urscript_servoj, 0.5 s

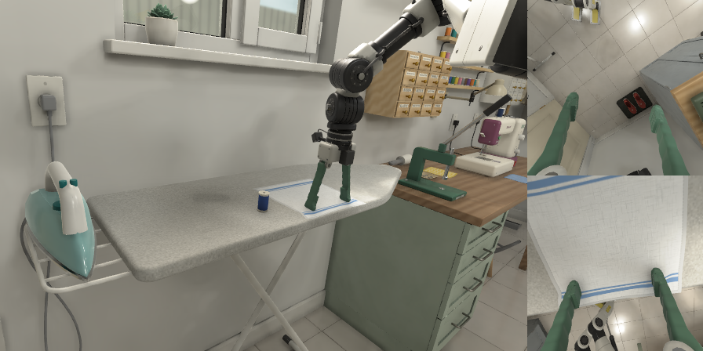R joints 35 112 -48 120 -45 1 -23, 283 -628 892, 1 -1 -100, -74 -68 0, 123. L joints -5 137 38 110 -71 33 144, 508 402 1149, 0 0 -100, 0 100 0, 124. Torso joints 452. Camera 405 236 1222, 7 -95 -31, -99 -10 9
servoj([0.6050, 1.9539, -0.8327, 2.0973, -0.7834, 0.0090, -0.3971]) # right
rq_move(3) # right
servoj([-0.0891, 2.3843, 0.6664, 1.9241, -1.2335, 0.5810, 2.5173]) # left
rq_move(0) # left
set_torso([0.452])

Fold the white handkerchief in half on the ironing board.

servoj([0.6055, 1.9750, -0.8858, 2.1594, -0.7413, -0.0290, -0.4409]) # right
rq_move(4) # right
servoj([-0.0882, 2.3853, 0.6673, 1.9245, -1.2339, 0.5817, 2.5186]) # left
